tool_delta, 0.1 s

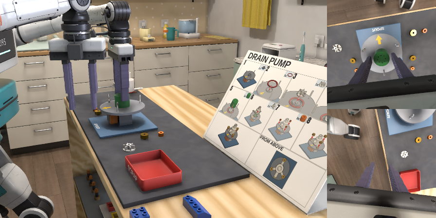R -208 258 808, 0 100 0, 100 0 4, 44. L -137 296 1034, 0 100 0, -39 0 92, 62. Camera 416, 0 32 95, 100 0 0

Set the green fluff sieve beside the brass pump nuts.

R500500500 L500500509500500500500
